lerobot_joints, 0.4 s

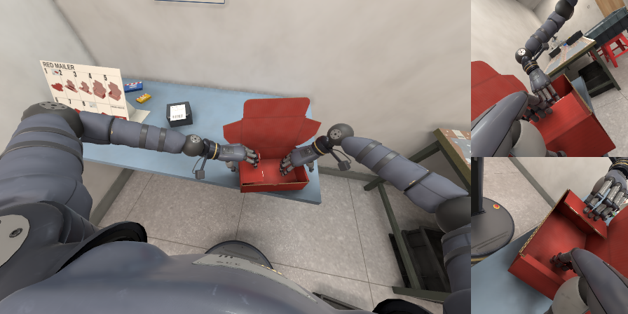R joints 61 40 -76 83 -84 71 109, 506 -156 825, 4 -12 -99, -29 95 -13, 96, tips 15 -12 123, 21 106 124, 4 107 126, -12 107 121, -28 104 102. L joints 79 53 -115 113 -21 5 87, 438 57 879, 13 -41 -90, -27 86 -43, 65, tips 15 -7 124, 21 -86 126, 4 -88 125, -13 -87 122, -28 -88 109. Torso joints 706. Base. Camera 118 17 1407, 56 14 -82, 24 -97 0
{"right_j1.pos": 60.9, "right_j2.pos": 39.5, "right_j3.pos": -76.2, "right_j4.pos": 83.5, "right_j5.pos": -83.5, "right_j6.pos": 70.7, "right_j7.pos": 108.9, "right_grip.pos": 100, "right_thumb_x.pos": 15.4, "right_thumb_y.pos": -12.0, "right_thumb_z.pos": 123.0, "right_index_x.pos": 20.9, "right_index_y.pos": 105.6, "right_index_z.pos": 124.3, "right_middle_x.pos": 3.9, "right_middle_y.pos": 106.7, "right_middle_z.pos": 125.5, "right_ring_x.pos": -12.4, "right_ring_y.pos": 106.6, "right_ring_z.pos": 121.5, "right_little_x.pos": -28.4, "right_little_y.pos": 104.1, "right_little_z.pos": 102.4, "left_j1.pos": 79.3, "left_j2.pos": 52.6, "left_j3.pos": -115.1, "left_j4.pos": 113.3, "left_j5.pos": -21.0, "left_j6.pos": 4.8, "left_j7.pos": 87.4, "left_grip.pos": 67, "left_thumb_x.pos": 15.2, "left_thumb_y.pos": -7.4, "left_thumb_z.pos": 124.3, "left_index_x.pos": 21.4, "left_index_y.pos": -86.3, "left_index_z.pos": 125.7, "left_middle_x.pos": 4.0, "left_middle_y.pos": -87.6, "left_middle_z.pos": 125.2, "left_ring_x.pos": -12.6, "left_ring_y.pos": -86.8, "left_ring_z.pos": 121.5, "left_little_x.pos": -27.6, "left_little_y.pos": -88.4, "left_little_z.pos": 109.1, "t1.pos": 706.2, "forward.pos": 0.0, "left.pos": 0.0, "turn_left.pos": 0.0}

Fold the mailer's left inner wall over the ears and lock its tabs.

{"right_j1.pos": 60.9, "right_j2.pos": 38.9, "right_j3.pos": -77.1, "right_j4.pos": 82.9, "right_j5.pos": -84.8, "right_j6.pos": 70.7, "right_j7.pos": 109.6, "right_grip.pos": 100, "right_thumb_x.pos": 15.4, "right_thumb_y.pos": -11.6, "right_thumb_z.pos": 123.0, "right_index_x.pos": 21.2, "right_index_y.pos": 105.3, "right_index_z.pos": 124.4, "right_middle_x.pos": 2.9, "right_middle_y.pos": 110.0, "right_middle_z.pos": 125.7, "right_ring_x.pos": -12.3, "right_ring_y.pos": 106.3, "right_ring_z.pos": 121.4, "right_little_x.pos": -28.5, "right_little_y.pos": 104.2, "right_little_z.pos": 102.5, "left_j1.pos": 80.5, "left_j2.pos": 51.2, "left_j3.pos": -117.2, "left_j4.pos": 112.7, "left_j5.pos": -20.9, "left_j6.pos": 3.8, "left_j7.pos": 87.8, "left_grip.pos": 66, "left_thumb_x.pos": 15.3, "left_thumb_y.pos": -7.8, "left_thumb_z.pos": 124.2, "left_index_x.pos": 21.4, "left_index_y.pos": -87.0, "left_index_z.pos": 124.9, "left_middle_x.pos": 3.9, "left_middle_y.pos": -85.9, "left_middle_z.pos": 125.7, "left_ring_x.pos": -12.6, "left_ring_y.pos": -86.6, "left_ring_z.pos": 121.5, "left_little_x.pos": -27.6, "left_little_y.pos": -88.4, "left_little_z.pos": 109.1, "t1.pos": 705.6, "forward.pos": 0.0, "left.pos": -0.1, "turn_left.pos": 0.0}
